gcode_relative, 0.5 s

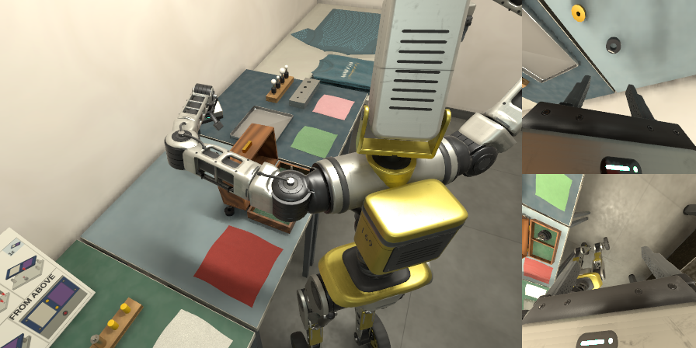R 351 -306 468, 0 0 -100, -1 -100 0, 110. L 612 366 167, 37 5 -93, -14 99 0, 64. Base. Camera -366 358 910, 67 -12 -73, -25 -97 -6

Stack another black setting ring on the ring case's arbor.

T2 G91 G1 X6.5 Y3.3 Z-91.5 A-0.1 B0.6 C-0.3 S63.9
